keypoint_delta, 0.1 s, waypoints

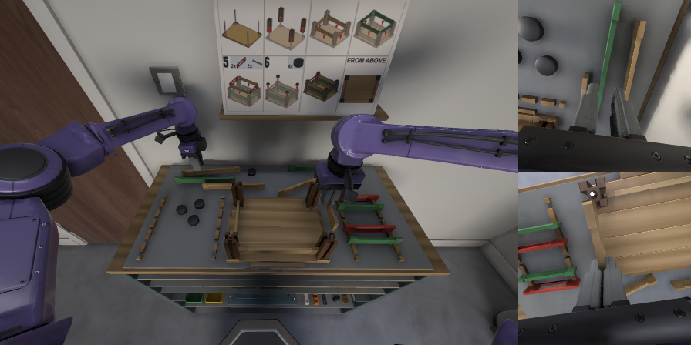R 184 417 294, 1 100 -1, -100 1 -1, 7. L -223 480 495, 0 100 0, 1 0 100, 20. Base. Camera 592, 0 72 69, 100 0 0

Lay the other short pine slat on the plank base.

R499515500493500501506499501 L500501501498499498499499498 B500500500
